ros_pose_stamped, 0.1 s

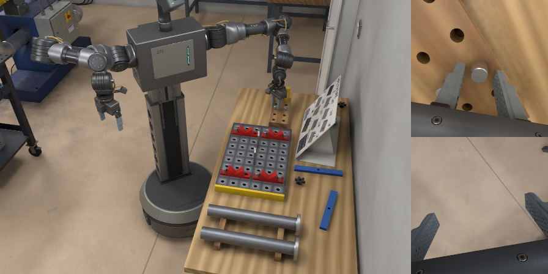R 376 -383 1172, 0 0 -100, 90 45 0, 110. L 265 530 910, 0 0 -100, -99 -15 0, 37. Base. Camera 1838 -527 2238, -72 28 -64, 39 92 -3
right_pose: {position: {x: 0.3758, y: -0.3832, z: 1.1720}, orientation: {x: -0.526, y: -0.850, z: 0.001, w: 0.001}}
right_gripper: {position: 0.1100}
left_pose: {position: {x: 0.2649, y: 0.5304, z: 0.9101}, orientation: {x: 0.757, y: -0.653, z: -0.001, w: 0.000}}
left_gripper: {position: 0.0368}
base: {forward: 0.0000, left: 0.0000, turn_left: 0.000}

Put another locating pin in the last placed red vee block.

right_pose: {position: {x: 0.3760, y: -0.3833, z: 1.1719}, orientation: {x: -0.527, y: -0.850, z: 0.001, w: 0.001}}
left_pose: {position: {x: 0.2653, y: 0.5295, z: 0.9000}, orientation: {x: 0.758, y: -0.652, z: 0.000, w: 0.000}}
